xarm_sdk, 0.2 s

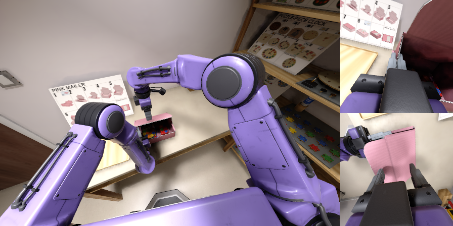R 530 37 232, 0 0 -100, 99 15 0, 71. L 507 117 108, 98 20 -6, 21 -98 7, 6. Base. Camera 125 -13 691, 63 -11 -77, -17 -99 0
right.set_servo_cartesian([530.0, 37.3, 232.3, -179.9, -0.1, 98.5])
right.set_gripper_position(646)
left.set_servo_cartesian([506.5, 116.8, 107.8, 128.9, -84.5, 63.0])
left.set_gripper_position(58)
base.move(0.0, 0.0, 0.0)

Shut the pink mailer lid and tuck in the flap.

right.set_servo_cartesian([529.0, 36.5, 230.2, -179.9, -0.1, 98.5])
left.set_servo_cartesian([507.2, 116.8, 107.1, 129.8, -84.5, 62.2])
left.set_gripper_position(38)
